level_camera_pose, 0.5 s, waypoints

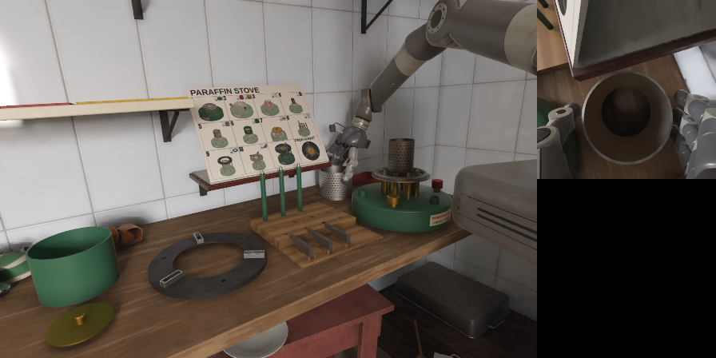R 234 268 1053, -45 89 -6, -14 0 99, 136, tips 0 -81 176, 30 78 178, 0 78 178, -30 78 178. Base. Camera 355, -2 25 97, 100 6 0
R558567513455589494486500599136t500500500i500500500m500500500r500500500 B500500500

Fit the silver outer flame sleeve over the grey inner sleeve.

R558568513455589494486500599127t500508500i500493500m500493500r500493500
